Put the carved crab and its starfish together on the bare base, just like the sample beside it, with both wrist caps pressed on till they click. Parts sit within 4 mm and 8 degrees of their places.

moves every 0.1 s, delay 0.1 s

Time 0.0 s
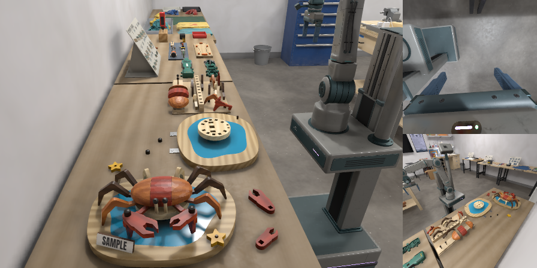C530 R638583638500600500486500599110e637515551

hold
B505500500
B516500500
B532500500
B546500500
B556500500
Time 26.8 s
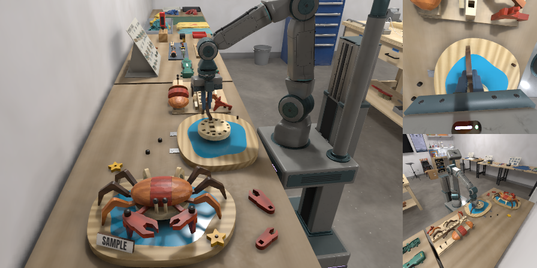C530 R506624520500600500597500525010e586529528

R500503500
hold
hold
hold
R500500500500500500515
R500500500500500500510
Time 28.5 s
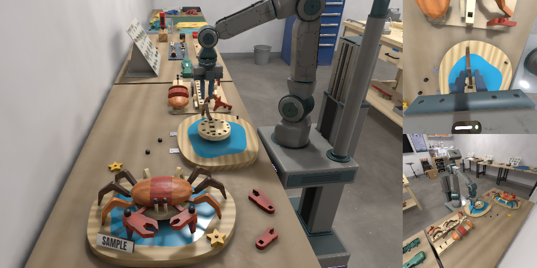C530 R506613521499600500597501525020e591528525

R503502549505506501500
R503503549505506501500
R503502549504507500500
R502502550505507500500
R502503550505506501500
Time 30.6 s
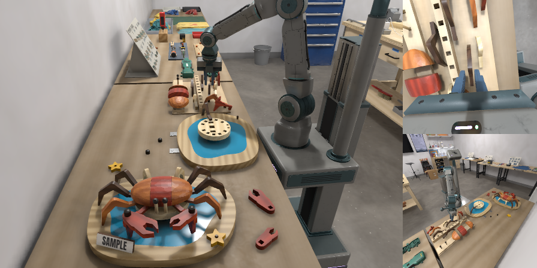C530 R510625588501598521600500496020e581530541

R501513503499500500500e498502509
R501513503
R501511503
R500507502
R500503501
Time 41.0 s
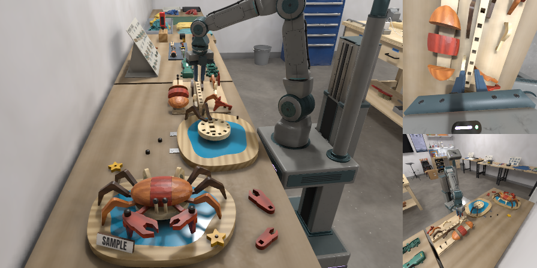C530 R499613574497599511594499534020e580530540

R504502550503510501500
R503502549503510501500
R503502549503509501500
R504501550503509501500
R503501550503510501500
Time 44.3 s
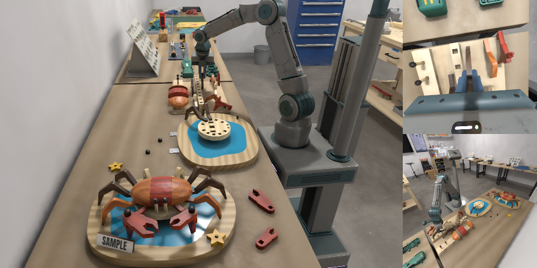C530 R503628626500598521600500501010e569540565

R500464500
R500461500
R500460500
R499461498
R499465491500497500500e507496494
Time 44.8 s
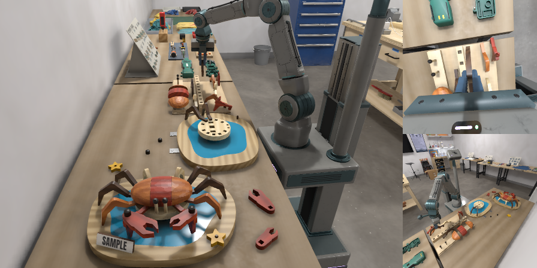C530 R503610626499598521600500501010e572538561

R499472482499492499500
R500483473499487499500
R499494466499484498500
R499499462500483498500
R499500461500482498500
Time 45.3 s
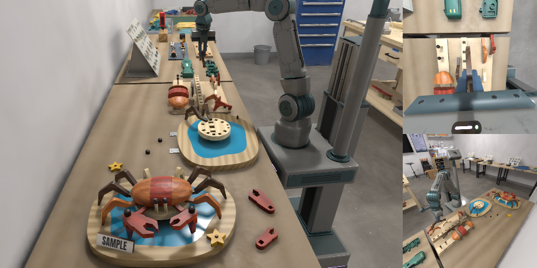C530 R502598618498598520599499515010e576534555

R499499460499482498500
R498499460499482498500
R498500460499482498500
R498500460499482498500
R499500461499482498500
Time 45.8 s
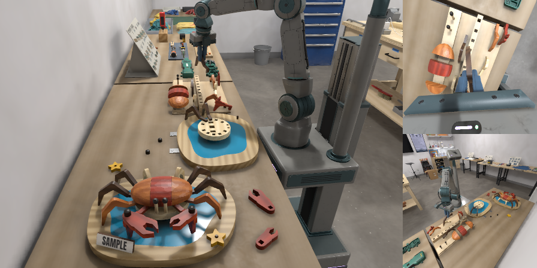C530 R501598595495598518587496548010e581531543

R499500461499482498500
R499500460499482498500
R499499461499482498500
R499499461499482498500
R499500461499482498500
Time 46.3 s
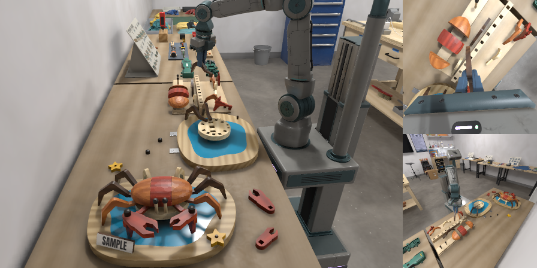C530 R501598575493599515567494574010e586529534

R499500460499482498500
R499500460499482498500
R499500460499482498500
R499500461499482498500
R499500461500482498500
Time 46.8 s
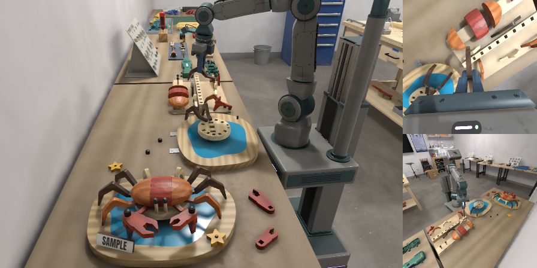C530 R500598554492599511539493592010e590528528

R500500461500482498500
R500500460499482498500
R500500460499482498500
R499500461499482498500
R499500461499482498500
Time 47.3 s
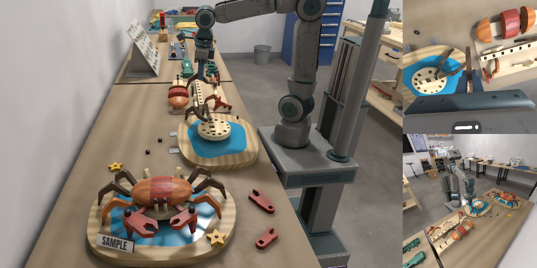C530 R500598535492599508511493599010e591528525

R499500461499482498500
R499500461499482498500
R499500460499482498500
R499501460499483498500
R499500460499482498500
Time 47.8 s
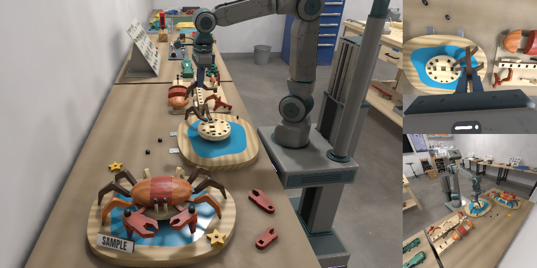C530 R499598513494600505475494597010e589528525

R499500461499482498500
R499500461499482498500e482502509
R500500461499482499500
R500499461499482499500
R500499460499482498500
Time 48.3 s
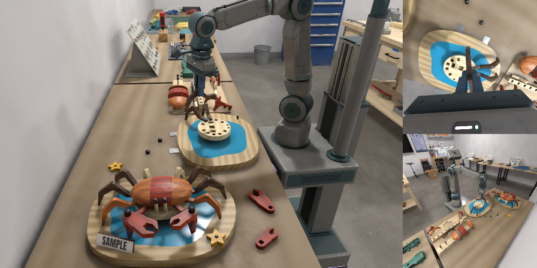C530 R499598494496600502448496585010e580529529

R499500460499482498500
R499501462499483498500e467510504
R500505465499483498500
R499511472499485498500
R500518482499491499500
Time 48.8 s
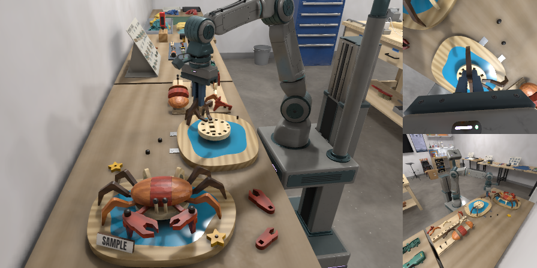C530 R499598474499600500424499564010e564534530

R500524490
R500528497
R499529499
R500527500
R500523500
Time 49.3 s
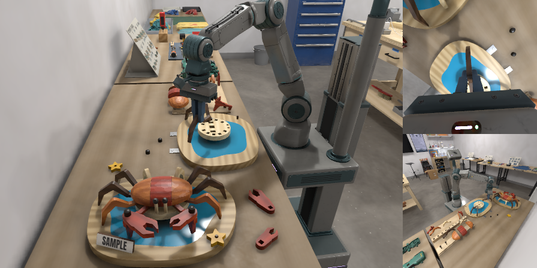C530 R498611467501600499417501556010e558536530

R500518500
R500513500
hold
R500502500
hold
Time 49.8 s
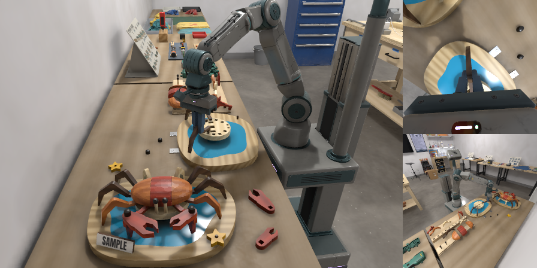C530 R498620467501600499417501556010e555538530

hold
R499501501501500501500
R499502501
hold
hold
hold
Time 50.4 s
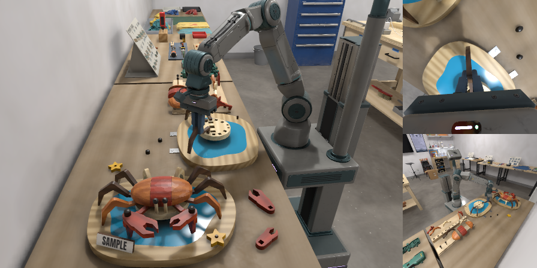C530 R498621467500600500417500556010e555538530

R500500500
R500501500500500499500
hold
R500502500
R500502500
R500503500
R500503500
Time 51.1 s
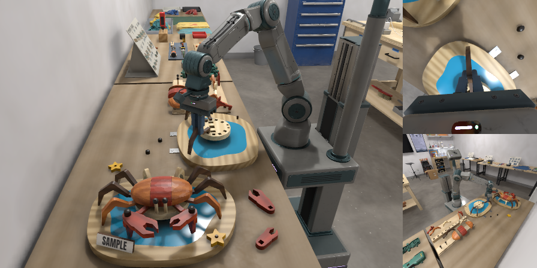C530 R498621467501600500417500556010e554538530

R500503500
R500503500
R500503501
R500503501
R500503500
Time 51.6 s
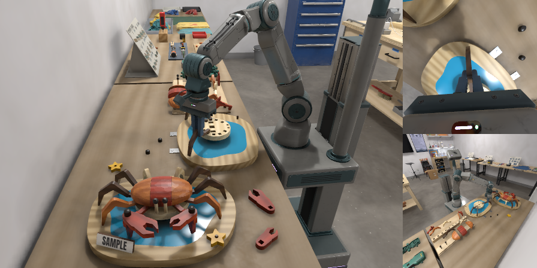C530 R498623467501600500417500556010e554538530

R500503500
hold
hold
hold
R500500500500500500514
R500500500500500500510
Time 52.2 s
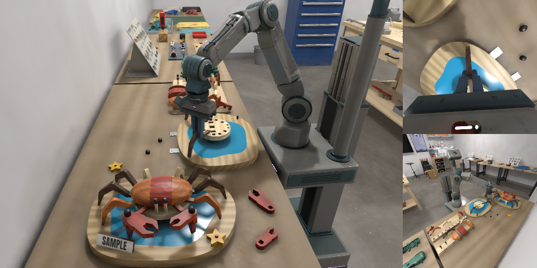C530 R498624467501600500417500556010e553539530

hold
hold
hold
hold
R500491500
R500482500
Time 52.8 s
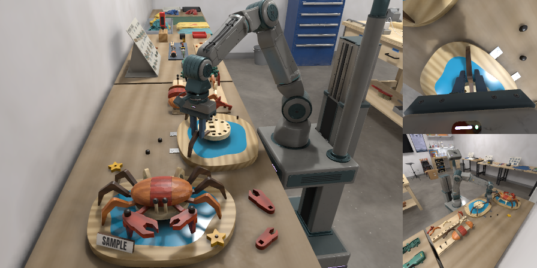C530 R498624467501600500417500556020e553539530

R500471500e508496503
R500466503
R498469515499498500500
R497477528499496501500
R495488541498495501500
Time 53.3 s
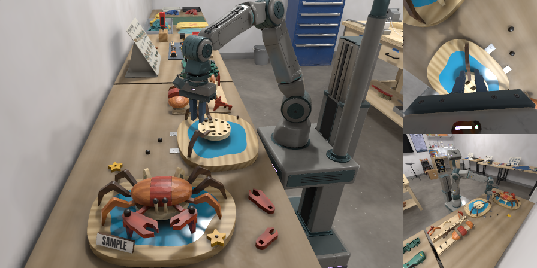C530 R498609471500600499416500554020e559536531

R495496546498495501500
R494500549498495500500
R494500549499495501500
R495500549499494501500e519495508
R496500549499494501500
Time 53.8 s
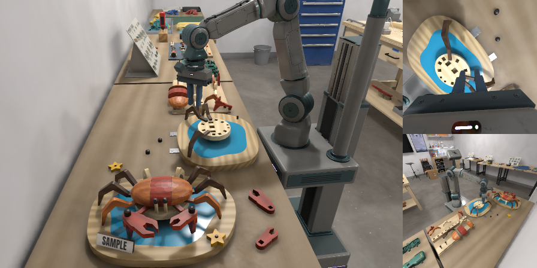C530 R495608493499600496412501547020e572532536

R495500549498495501500
R495500548498495501500
R496500548499495501500
R496501549499494500500
R496502549498494500500
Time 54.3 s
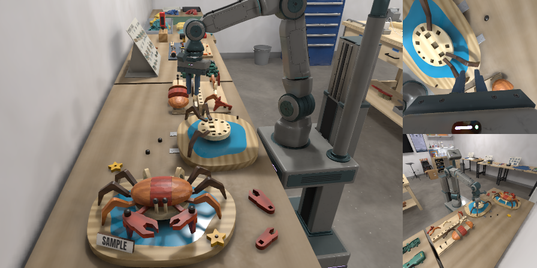C530 R493608520497600493407500537020e579530539

R497503549498494501500
R498503549498494501500
R498503549499493500500e498506525
R498504549499493500500
R498504549498493500500
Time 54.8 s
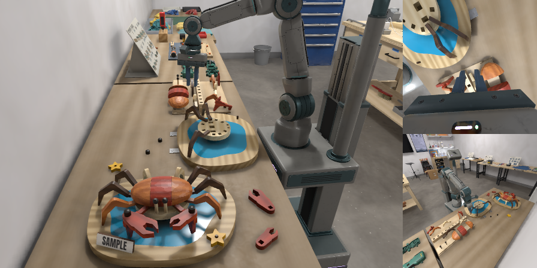C530 R491609546498599489403501525020e579532547

R499503548498493500500
R498504549498493500500
R498504549498493501500
R498504548498493501500
R498504549499493500500
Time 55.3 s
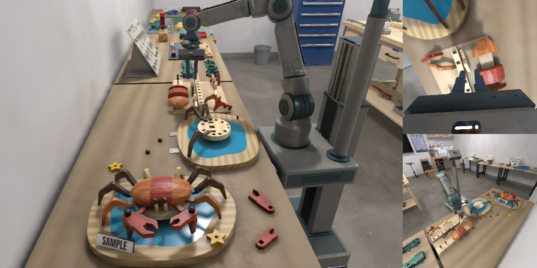C530 R490611571499599484401501513020e577537562

R498504549499493500500e493518533
R498505548498493500500
R499505549498493501500
R499505548498493500500
R499505546498494500500
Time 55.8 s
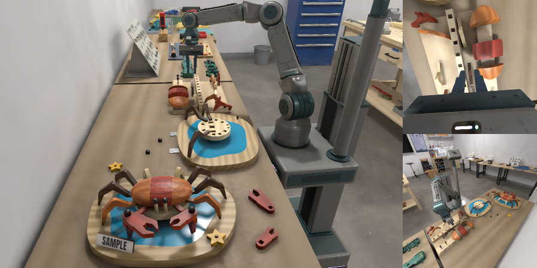C530 R490613597501598481400500500020e573546579

R499513537499495500500
R499520526499496501500
R499522511
R500519502500499500500
R500511498
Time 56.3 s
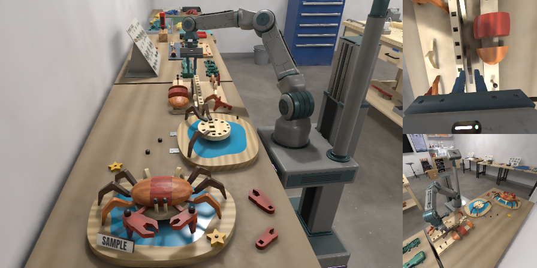C530 R489620611502598478400500493020e569556589

hold
hold
hold
R500502498
R500506498
R501509497
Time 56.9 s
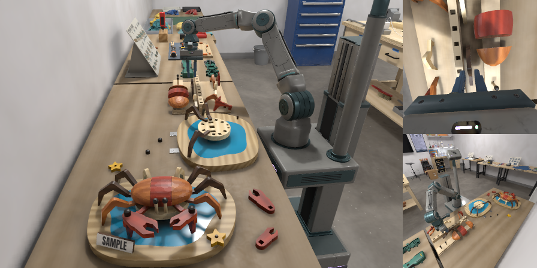C530 R489624610502598479400500492020e569556589

R501511497
R501512497
R500512497
R500510498
R500507498
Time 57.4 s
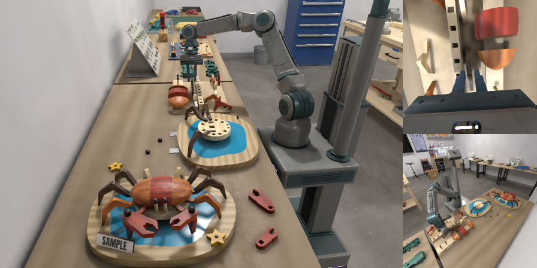C530 R489629609502598479400500492020e569556590

hold
hold
R500500500501500501480
hold
R500500500500500500500
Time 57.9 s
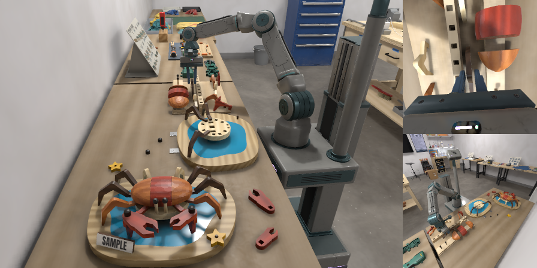C530 R489631608502598479400500492018e570556590

R500500500
hold
hold
R500493500
R500486500
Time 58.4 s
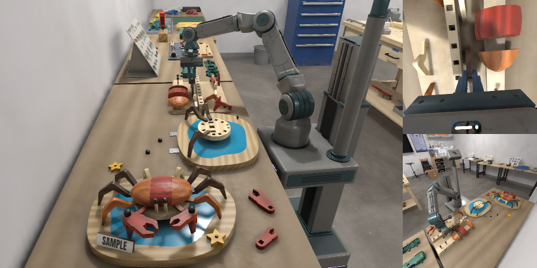C530 R490631608502598479400500492010e570556590

R500477500
R500470500e502496496
R500464499
R500461500
R500459499
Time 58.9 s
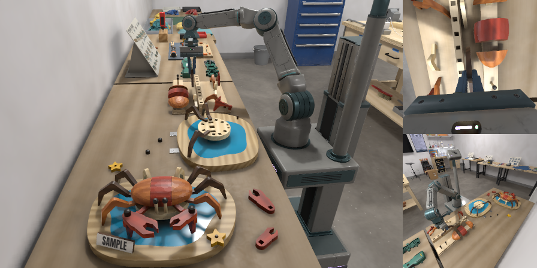C530 R490616608501598479400500493010e570554588

R501460497
R502465488
R503472476501501500500
R505483464502501500500
R507493456502501500500
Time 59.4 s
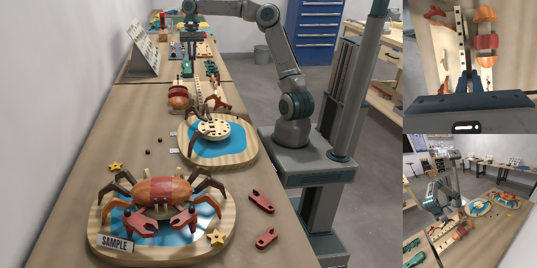C530 R490599602501598480400500493010e571549581

R506499453502502499500
R506500452e514481473
R507499451501502500500
R508499452502502500500
R507500451
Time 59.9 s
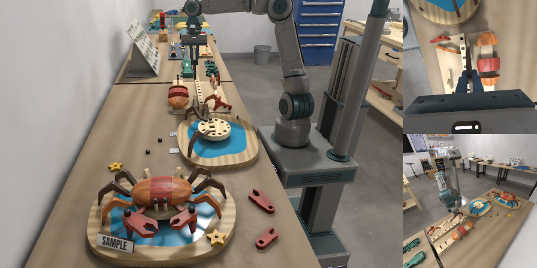C530 R494598577501599483400501497010e578538566

R506501451502501500500
R507500452502502500500
R507499451
R507500452501501500500
R507500452502501500500
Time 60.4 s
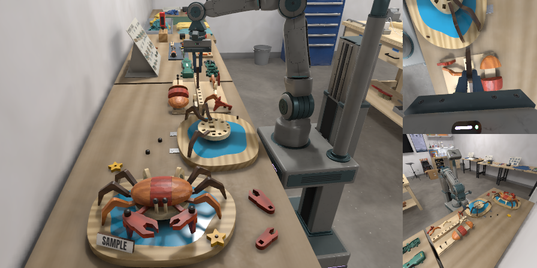C530 R497598551501599487400501499010e583531547

R508499452502502500500
R507499452502502500500
R507500453501502500500
R507500452501502500500
R507500452502502500500e508501470
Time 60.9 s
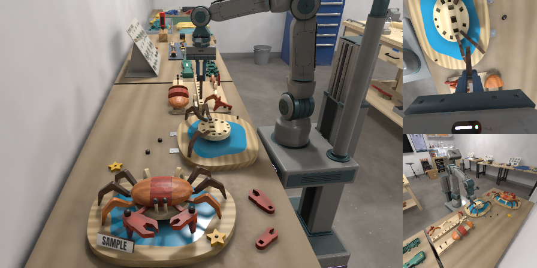C530 R501598527500600491400501502010e588528528

R507500452
R507500453502501500500e505502479
R507500452501501500500e504501484
R506500452502502500500e502501486
R506500452
